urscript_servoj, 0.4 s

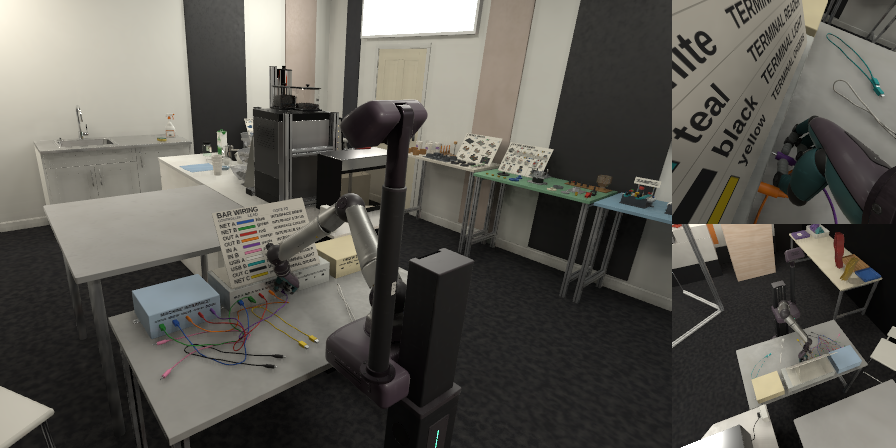R joints 17 61 37 82 104 -57 -26, 659 -4 35, 33 22 -92, -5 -97 -25, 1, tips 18 35 106, 19 55 108, 6 46 62, -10 43 56, -22 42 51. Torso joints 705. Base. Camera -656 796 901, 73 -59 -34, -62 -78 4
servoj([0.2897, 1.0629, 0.6378, 1.4370, 1.8219, -0.9983, -0.4537])
rq_move(253)
set_thumb([0.018, 0.035, 0.106])
set_index([0.019, 0.055, 0.108])
set_middle([0.006, 0.046, 0.062])
set_ring([-0.010, 0.043, 0.056])
set_little([-0.022, 0.042, 0.051])
set_torso([0.705])
set_base([0.000, 0.000, 0.0000])

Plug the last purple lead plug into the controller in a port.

servoj([0.2707, 1.0812, 0.6377, 1.3882, 1.8397, -1.0276, -0.4511])
rq_move(255)
set_thumb([0.021, 0.058, 0.090])
set_index([0.024, 0.033, 0.090])
set_middle([0.006, 0.045, 0.063])
set_ring([-0.010, 0.044, 0.055])
set_little([-0.021, 0.042, 0.051])
